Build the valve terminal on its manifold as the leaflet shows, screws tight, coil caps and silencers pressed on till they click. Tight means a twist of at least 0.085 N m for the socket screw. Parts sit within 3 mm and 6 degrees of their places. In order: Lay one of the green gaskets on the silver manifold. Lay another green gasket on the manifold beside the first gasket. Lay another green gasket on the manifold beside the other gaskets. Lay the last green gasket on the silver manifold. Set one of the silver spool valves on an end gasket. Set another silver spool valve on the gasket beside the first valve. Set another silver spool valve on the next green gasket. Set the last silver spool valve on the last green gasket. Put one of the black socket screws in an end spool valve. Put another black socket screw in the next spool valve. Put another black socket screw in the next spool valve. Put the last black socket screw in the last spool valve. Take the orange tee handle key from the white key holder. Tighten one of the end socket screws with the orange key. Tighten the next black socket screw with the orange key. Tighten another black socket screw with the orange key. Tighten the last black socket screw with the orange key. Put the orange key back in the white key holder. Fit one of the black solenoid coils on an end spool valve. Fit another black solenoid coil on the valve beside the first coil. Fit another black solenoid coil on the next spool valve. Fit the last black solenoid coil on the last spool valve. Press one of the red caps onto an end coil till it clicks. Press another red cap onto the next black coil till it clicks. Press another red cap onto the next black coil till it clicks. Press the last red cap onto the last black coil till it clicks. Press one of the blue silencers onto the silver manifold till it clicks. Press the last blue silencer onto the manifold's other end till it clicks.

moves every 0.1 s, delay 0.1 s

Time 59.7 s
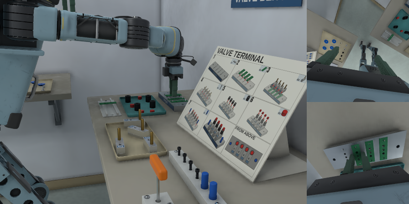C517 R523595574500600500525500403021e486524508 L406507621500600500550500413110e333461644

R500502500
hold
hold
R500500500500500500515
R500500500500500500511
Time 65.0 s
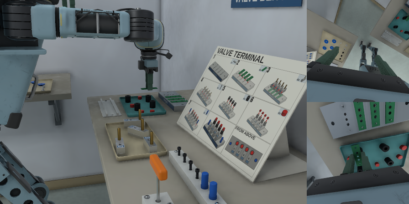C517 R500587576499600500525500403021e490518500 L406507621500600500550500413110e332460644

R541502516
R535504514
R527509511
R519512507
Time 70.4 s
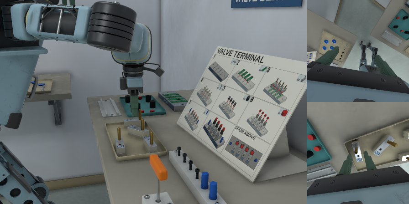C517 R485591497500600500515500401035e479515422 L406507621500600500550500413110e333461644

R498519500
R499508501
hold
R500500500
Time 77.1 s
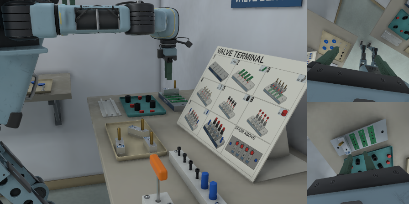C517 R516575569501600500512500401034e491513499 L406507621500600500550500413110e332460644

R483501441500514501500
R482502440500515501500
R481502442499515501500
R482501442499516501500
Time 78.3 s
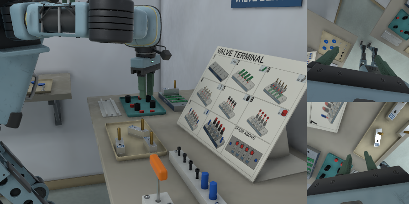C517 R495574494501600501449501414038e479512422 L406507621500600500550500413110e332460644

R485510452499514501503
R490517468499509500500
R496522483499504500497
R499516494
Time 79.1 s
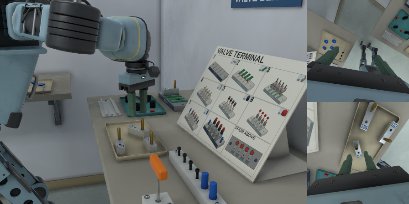C517 R489583476500600500436500423036e462514405 L406507621500600500550500413110e332460644

hold
R500514500
R500527500
R500533500
R501530501
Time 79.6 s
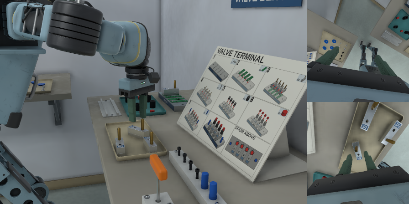C517 R489588476500600499436499423036e463515406 L406507621500600500550500413110e332460644

R500520501
R499509500
hold
hold
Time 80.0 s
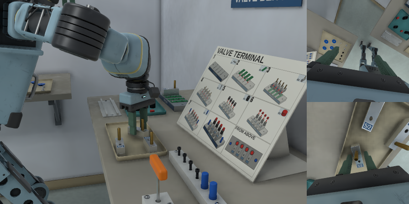C517 R489597476500600499436499423036e465517408 L406507621500600500550500413110e332460644

R500500500501500500475
hold
R500500500
hold
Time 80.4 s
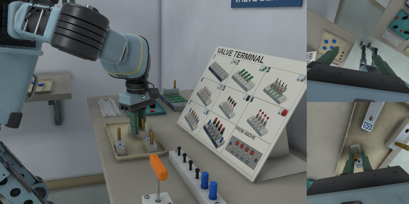C517 R489598476500600500436500423022e465517407 L406507621500600500550500413110e332460644

hold
hold
R500483500
R500465500
R502452507
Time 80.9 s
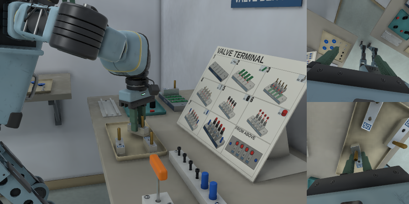C517 R489593476500600500436500423022e464516407 L406507621500600500550500413110e332460644

R503449517499498500500
R507459535499491500500e529489526
R510474551500484500500
R513487558500482500500
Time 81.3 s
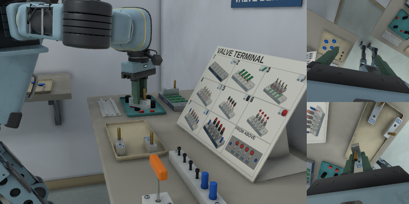C517 R491574487500600500443500418022e468513410 L406507621500600500550500413110e332460644

R512495561500483501500
R512498562500484500500
R512500562501484499500e529495560
R515501562501483500500e523495560
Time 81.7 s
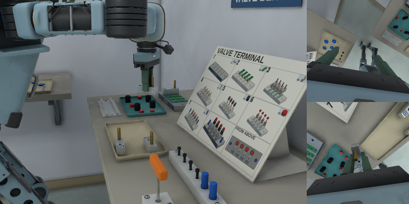C517 R497572513500600499465499406022e486510434 L406507621500600500550500413110e332460644

R519501561501483500500
R521501560501484499500
R522502559500484499500
R526499558500483499500
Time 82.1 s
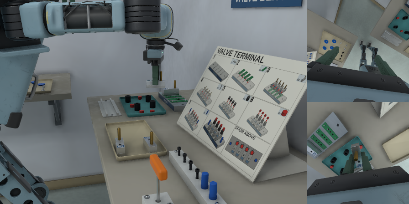C517 R505573539500600500489500401022e494509460 L406507621500600500550500413110e332460644

R528498557501483500500
R527502552501485500500
R526506548501486499500
R523514541501487499500
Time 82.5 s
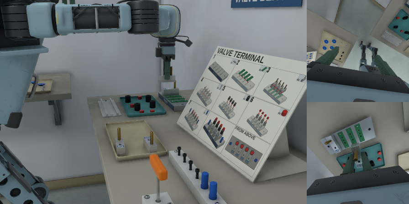C517 R516573562499600500513500401022e494511486 L406507621500600500550500413110e332460644

R519524532500490499500
R514530519500494499500
R508529508
R505520501
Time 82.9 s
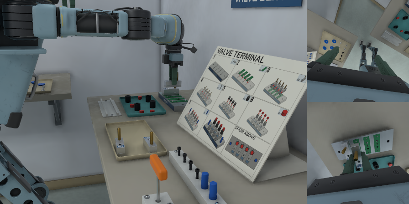C517 R523583575499600500526500403022e488518506 L406507622500600500550500413110e332460644

R502508499
hold
hold
hold
R500504499
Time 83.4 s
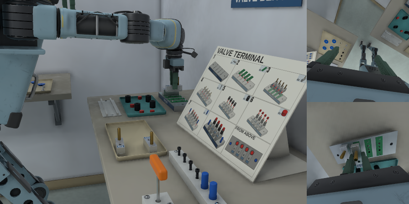C517 R523586575500600500525500403022e487520508 L406507621500600500550500413110e332460644

R499508499
R499510499
R500508500
R500506500
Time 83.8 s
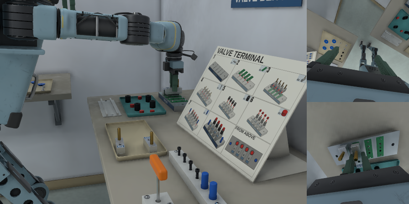C517 R523589574500600500525500403022e486522508 L406507621500600500550500413110e332460644

R500505500500500499500
R500504500
R500504500
hold
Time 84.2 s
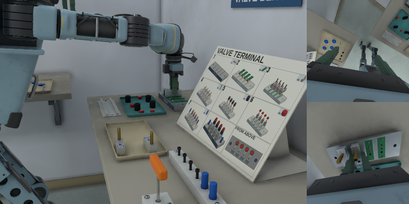C517 R523592574500600500525500403022e486523508 L406507621500600500550500413110e332460644

hold
R500500500500500500515
R500500500500500500508
hold
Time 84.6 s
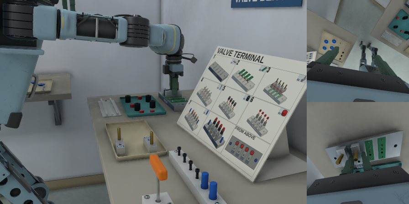C517 R523592574500600500525500403031e486523508 L406507621500600500550500413110e332460644

hold
hold
hold
R500480499
R499462497500502500500
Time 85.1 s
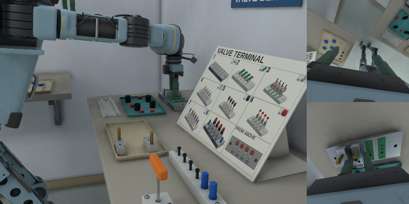C517 R523592574500600500525500403030e486523508 L406507621500600500550500413110e332460644

R493458485500508500504
R485469471500514501503e517477457
R480480459500516500500
R475492452500517500500
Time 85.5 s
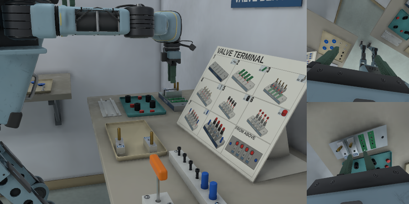C517 R520577568500600500515500401033e491514497 L406507622500600500550500413110e332460644

R472500448500519501500
R472501446500521501504
R473501443500523501500
R475501439499524501500
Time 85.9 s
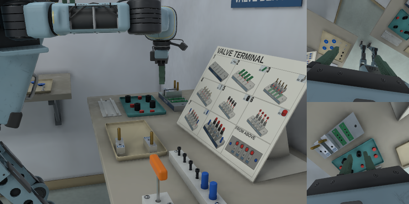C517 R509575547501600501487501401037e495511471 L406507621500600500550500413110e332460644

R476501437499523501500
R477501437500523501500e484498438
R478501437500523501500e478498437
R480501436499524501500
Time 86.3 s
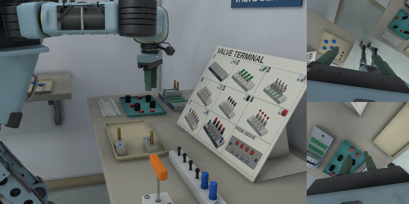C517 R498575521501600501455501411037e491510445 L406507621500600500550500413110e332460644

R482500435499524501500
R483500435500523501500
R484500437500523501500
R484502437499523501500
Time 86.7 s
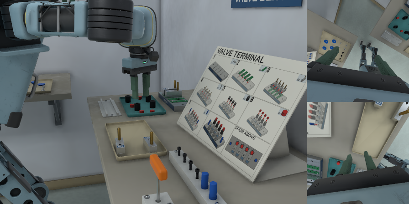C517 R490575494501600501427501432037e476511418 L406507621500600500550500413110e332460644

R484502438499522501500
R484501438500521500500e435507457
R484504441500521500500e433509466
R484508446499521500500e437509475
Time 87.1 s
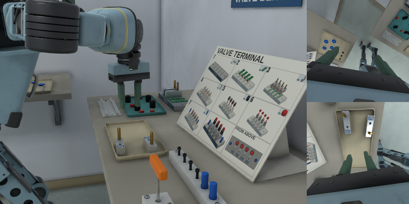C517 R483575467500600500409500459037e450514397 L406507621500600500550500413110e332460644

R488514460499516500500
R493521477499509500500
R498517491
R500508497
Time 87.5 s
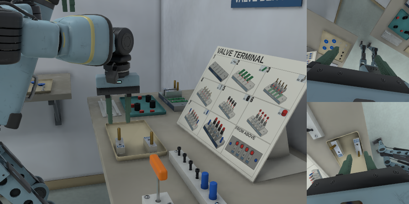C517 R478581450501600500402501481037e430516390 L406507621500600500550500413110e332461644

hold
hold
hold
hold
R500515501
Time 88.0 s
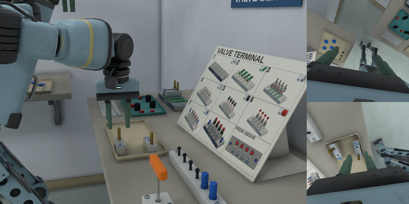C517 R477583449500600500402500482037e429516390 L406507621500600500550500413110e332461644

R500529501
R500533500500501500500
R501529500
R500519500e507502502
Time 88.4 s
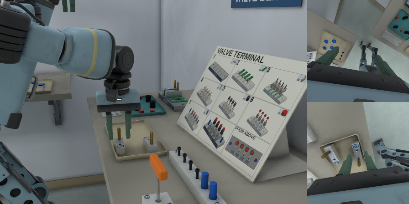C517 R478593449500600499402500482037e433515391 L406507621500600500550500413110e333461644

R500508501e502503500
R500502501
R500501500
hold
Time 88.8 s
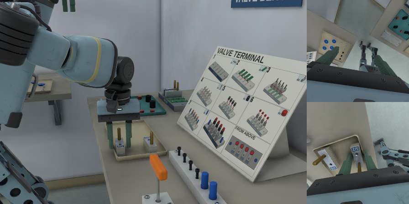C517 R478598450500600500402500483037e435516392 L406507621500600500550500413110e332460644

R500500500500500500475
hold
hold
hold
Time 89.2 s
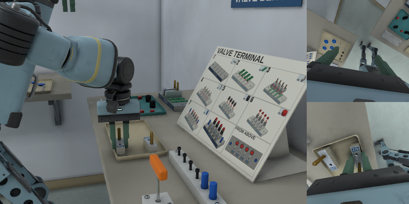C517 R478598449500600500402500483022e435516392 L406507621500600500550500413110e332460644

hold
hold
R500484501
R501466502
R501452506e491503498
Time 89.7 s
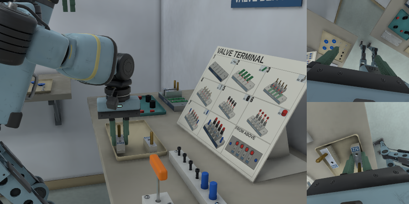C517 R478593450500600500402500483022e434515391 L406507621500600500550500413110e332460644

R503447514500502501500
R507457529500510501500
R512472545500518500500
R516488555500522500500
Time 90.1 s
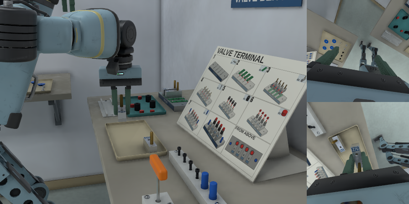C517 R480574459500600500400500493022e437516392 L406507621500600500550500413110e332460644

R518497558500522500500
R516501559500521500500
R515501560501521500500e556492548
R516501561501521500500e550490551
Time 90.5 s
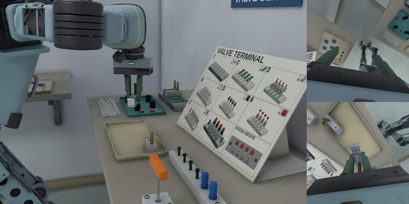C517 R487573483500600499403500524022e464513407 L406507621500600500550500413110e333460644

R518501560501521499500
R517500559500521499500
R517498557500521500500
R520498557501521500500
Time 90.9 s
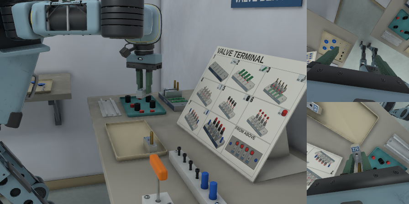C517 R494573509500600499415500553022e484510430 L406507621500600500550500413110e333460644

R524500557501521499500e520496556
R526500557500521499500
R528498556500521499500
R530497554501521500500
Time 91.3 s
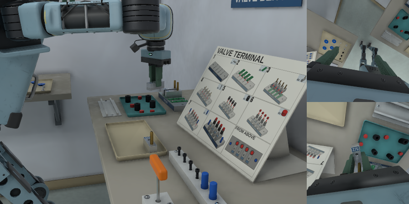C517 R505573534500600499436500577022e493509455 L406507621500600500550500413110e333460644

R532499551501521499500
R534503549500521499500
R533509545500520499500
R527520536500515499500
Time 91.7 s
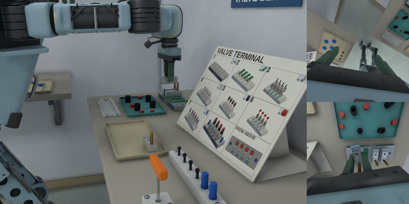C517 R518574556499600499462500593022e495511480 L406507621500600500550500413110e332460644

R520528525501510499500
R511530512501505499500
R505525503
R503514499500500499500
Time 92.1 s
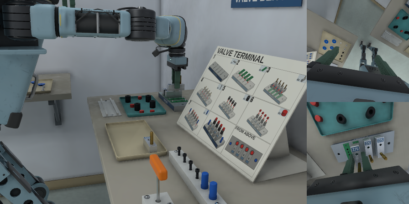C517 R525585565500600500475500597022e491517497 L406507621500600500550500413110e332460644

R502505499
hold
hold
hold
hold
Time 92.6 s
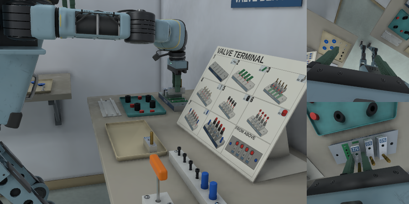C517 R525587565500600500475500597022e491519497 L406507621500600500550500413110e332460644

hold
R500503499
R500507499
R500509499
R500508500
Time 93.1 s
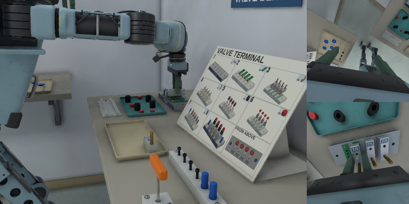C517 R525589565500600500475500597022e491520497 L406507621500600500550500413110e332460644

R500506500
R500504500
R500504500
R500504500
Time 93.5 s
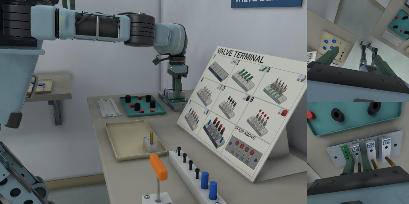C517 R525591565500600500475500597022e491522497 L406507621500600500550500413110e332460644

hold
hold
hold
R500501500499500500514
R500501500499500500508
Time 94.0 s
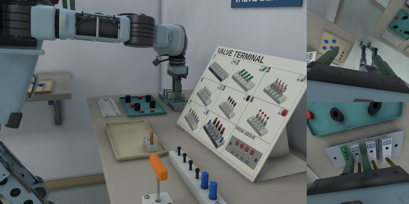C517 R525592565500600500475500597022e491522498 L406507621500600500550500413110e332460644

R500500499500500500500
R500500500
hold
hold
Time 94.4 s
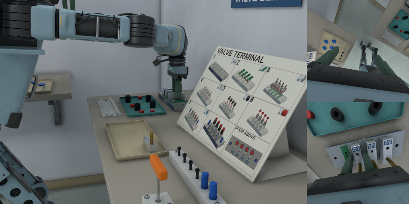C517 R526593565500600500475500597030e490522498 L406507621500600500550500413110e332460644

hold
R500480500
R499460497500499500504
R491455485500492500500e509471474
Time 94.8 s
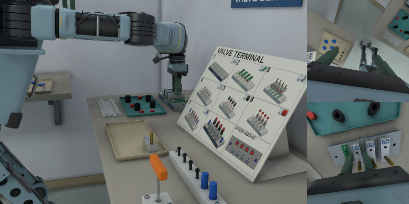C517 R525587565500600500474500597030e491521498 L406507621500600500550500413110e332460644

R480467471500484500500
R473481459500481500500
R469494452500481501500
R468500447499479501500
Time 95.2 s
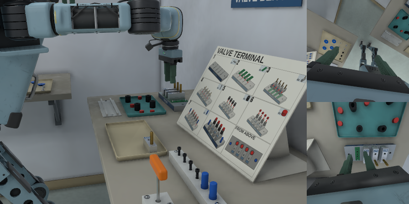C517 R516575552501600500454500589034e495511481 L406507621500600500550500413110e332460644

R469500444499477501503
R472500440500475501500
R477501437500474501500
R482502436499474501500e482498439
